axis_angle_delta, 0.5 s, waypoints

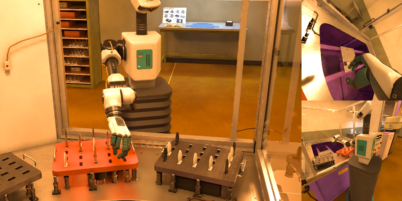R 737 -231 206, 18 -25 -95, 91 42 6, 26, tips 15 26 124, 24 67 126, 6 68 126, -10 41 66, -21 40 59. Base. Camera 1966 -357 879, -92 19 -35, 20 98 0

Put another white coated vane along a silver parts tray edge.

position: -9.5 -13.8 0.0; rotation: -0.04 0.06 1.00 31.5; gripper: 2.6; thumb: 0.0 -0.1 0.0; index: 0.0 0.1 0.0; middle: 0.0 0.0 0.0; little: 0.0 0.0 0.0
base: 0.0 0.0 0.0
